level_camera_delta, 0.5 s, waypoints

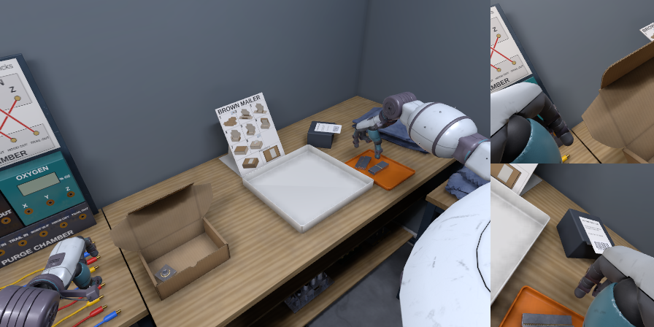R 435 731 1082, 10 100 -1, -48 6 88, 61, tips 23 3 154, 21 115 155, 9 55 93. L -431 622 491, -1 89 45, 30 43 -85, 30, tips 21 -23 153, 22 -93 154, 9 -54 93. Base. Camera 808, -5 57 82, 100 9 0

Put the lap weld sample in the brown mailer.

R499504500502540492511t499492500i500506500m500500500 L500500500500500500499t500501500i500500500m500500500
